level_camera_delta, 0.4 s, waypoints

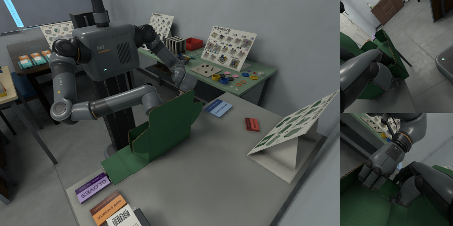R 21 566 651, 18 98 11, 76 -21 62, 32, tips 17 22 124, 26 74 125, 6 69 124, -15 71 121. L -9 623 731, 0 100 0, 76 0 64, 9, tips 16 -35 123, 25 -61 125, 6 -61 123, -14 -60 120. Base. Camera 1458, -2 62 78, 100 4 0

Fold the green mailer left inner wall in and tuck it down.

R498517498500500505503t500500500i499493498m500513505r500500500 L503502498500500500498t500499500i500501500m500500500r500501500 B500500500
